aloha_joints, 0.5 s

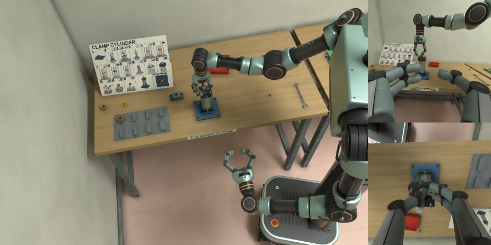R joints 42 -2 54 -2 -96 -21, 628 -225 1043, 0 -1 -100, 92 38 0, 4, tips 0 -12 146, 12 7 147, -12 11 147. L joints -11 11 84 114 -73 -20, 422 95 1080, 37 -92 11, -93 -37 0, 29, tips 0 24 129, 12 -23 131, -12 -23 131. Torso joints 943. Base. Camera 395 754 2317, 19 -52 -84, -97 -21 -9
[-0.188, 0.190, 1.459, 1.982, -1.266, -0.351, 0.23, 0.000, 0.024, 0.129, 0.012, -0.023, 0.131, -0.012, -0.023, 0.131, 0.739, -0.028, 0.936, -0.029, -1.671, -0.375, 0.03, 0.000, -0.012, 0.146, 0.012, 0.007, 0.147, -0.012, 0.011, 0.147, 0.943, 0.000, 0.000, 0.000]

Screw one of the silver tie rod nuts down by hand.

[-0.189, 0.190, 1.460, 1.981, -1.265, -0.351, 0.23, 0.000, 0.024, 0.129, 0.012, -0.022, 0.131, -0.012, -0.023, 0.130, 0.746, -0.031, 0.925, -0.031, -1.674, 0.447, 0.00, 0.000, -0.005, 0.143, 0.012, 0.003, 0.144, -0.012, 0.005, 0.144, 0.943, 0.000, 0.000, 0.000]
